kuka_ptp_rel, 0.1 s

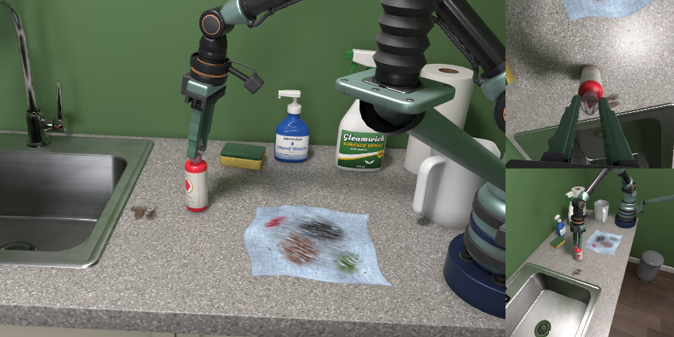R joints -24 41 77 53 0, 495 225 127, 15 7 -99, -41 91 0, 26. Camera -197 766 527, 63 -63 -45, -69 -72 4

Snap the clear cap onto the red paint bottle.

PTP_REL {A1 0.03, A2 2.13, A3 -3.43, A4 3.51, A5 -0.15}
GRIP(0.0)
